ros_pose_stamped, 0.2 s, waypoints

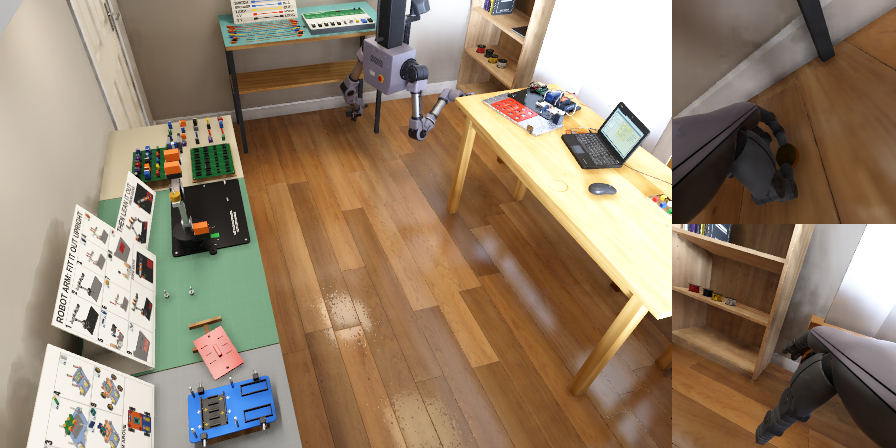R 473 -277 457, 43 27 -86, 90 -22 38, 96, tips 15 -12 123, 26 105 124, 5 106 125, -16 106 122, -40 102 103. L 157 575 18, 0 0 -100, -4 -100 0, 15, tips 15 -25 108, 23 -65 109, 5 -44 63, -12 -43 56, -28 -40 51. Base. Camera -1720 -2078 1947, 40 61 -69, 84 -54 0
right_pose: {position: {x: 0.4732, y: -0.2768, z: 0.4568}, orientation: {x: 0.737, y: 0.622, z: 0.261, w: 0.038}}
right_gripper: {position: 0.0960}
right_thumb: {thumb_x: 0.0150, thumb_y: -0.0120, thumb_z: 0.1231}
right_index: {index_x: 0.0259, index_y: 0.1054, index_z: 0.1244}
right_middle: {middle_x: 0.0050, middle_y: 0.1062, middle_z: 0.1253}
right_ring: {ring_x: -0.0161, ring_y: 0.1062, ring_z: 0.1217}
right_little: {little_x: -0.0397, little_y: 0.1020, little_z: 0.1032}
left_pose: {position: {x: 0.1568, y: 0.5745, z: 0.0180}, orientation: {x: -1.000, y: 0.021, z: -0.002, w: 0.002}}
left_gripper: {position: 0.0146}
left_thumb: {thumb_x: 0.0151, thumb_y: -0.0252, thumb_z: 0.1085}
left_index: {index_x: 0.0225, index_y: -0.0651, index_z: 0.1094}
left_middle: {middle_x: 0.0050, middle_y: -0.0445, middle_z: 0.0631}
left_ring: {ring_x: -0.0118, ring_y: -0.0427, ring_z: 0.0560}
left_little: {little_x: -0.0277, little_y: -0.0397, little_z: 0.0510}
base: {forward: 0.0000, left: 0.0000, turn_left: 0.000}

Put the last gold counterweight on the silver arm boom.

right_pose: {position: {x: 0.4734, y: -0.2769, z: 0.4564}, orientation: {x: 0.737, y: 0.622, z: 0.261, w: 0.038}}
left_pose: {position: {x: 0.1568, y: 0.5745, z: 0.0280}, orientation: {x: -1.000, y: 0.021, z: -0.001, w: 0.001}}
left_gripper: {position: 0.0005}
left_thumb: {thumb_x: 0.0163, thumb_y: -0.0325, thumb_z: 0.1057}
left_index: {index_x: 0.0216, index_y: -0.0571, index_z: 0.1060}
left_middle: {middle_x: 0.0050, middle_y: -0.0445, middle_z: 0.0630}
left_ring: {ring_x: -0.0117, ring_y: -0.0429, ring_z: 0.0561}
left_little: {little_x: -0.0275, little_y: -0.0400, little_z: 0.0508}
